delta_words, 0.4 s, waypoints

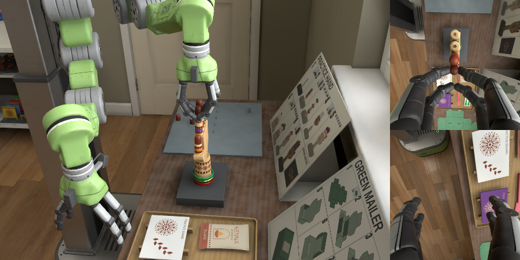R -251 636 639, 0 100 1, 94 1 -33, 126, tips 18 -74 147, 18 74 147, -18 74 147, -18 -74 147. L -15 491 865, -2 100 0, 99 2 -13, 10, tips 19 11 145, 18 -15 145, -18 -8 146, -18 6 145. Base. Camera 771, -2 53 85, 100 5 0

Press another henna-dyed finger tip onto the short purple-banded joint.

R right 0i500500500m500500500 L down 4 tipaway 0 open 20t500511502i500491502m500486500r500515502
